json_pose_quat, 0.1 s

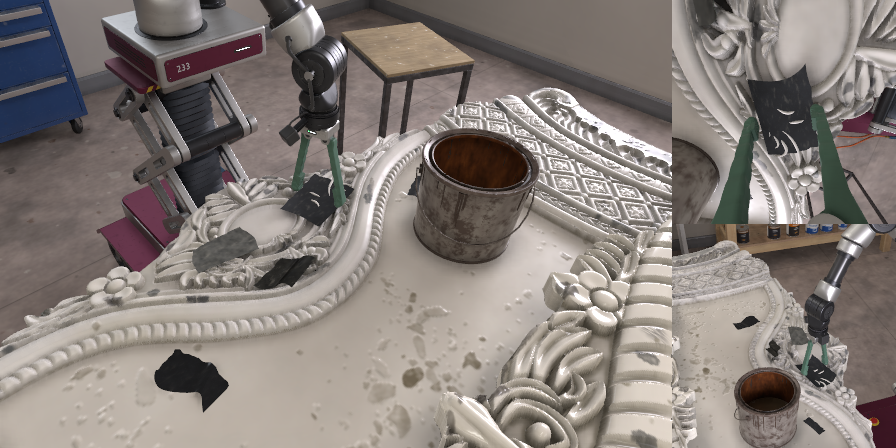R 597 -30 770, 0 -1 -100, -95 -30 0, 80. Camera 1153 -535 1370, -52 52 -67, 69 73 3
{"arm": {"position": [0.597, -0.030, 0.770], "rotation": [0.001, 0.806, -0.591, 0.003], "gripper": 0.080}}

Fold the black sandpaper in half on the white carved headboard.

{"arm": {"position": [0.595, -0.029, 0.769]}}
